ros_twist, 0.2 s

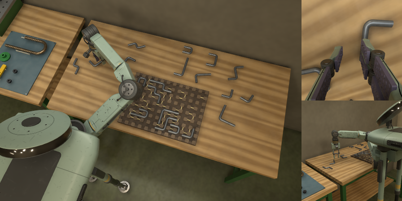R 710 87 67, 0 0 -100, 47 88 0, 32. Base. Camera 46 -476 1332, 36 15 -92, 30 -95 -3

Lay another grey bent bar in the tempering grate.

twist: {linear: {x: 0.019, y: 0.092, z: -0.041}, angular: {x: -0.02, y: -0.01, z: -0.20}}
gripper: {position: 0.030}
cmd_vel: {linear: {x: 0.000, y: 0.000}, angular: {z: 0.00}}
